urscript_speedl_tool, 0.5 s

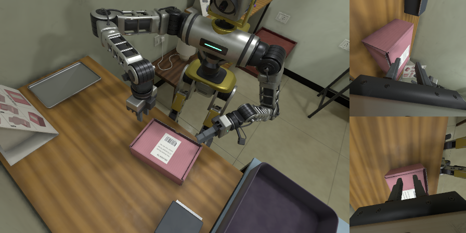R -63 552 384, -2 100 -2, 52 3 85, 28. L 162 588 313, -84 34 -42, -28 -94 -21, 40. Base. Camera 1500, 9 82 57, 99 -11 0

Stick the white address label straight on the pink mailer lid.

speedl(in_tool([-0.199, -0.007, 0.054, 0.00, 0.00, 0.00]), a=5) # right
rq_move(191) # right
speedl(in_tool([0.185, 0.082, -0.064, 0.02, -0.40, 0.15]), a=5) # left
rq_move(162) # left
set_base([0.000, 0.000, 0.000])
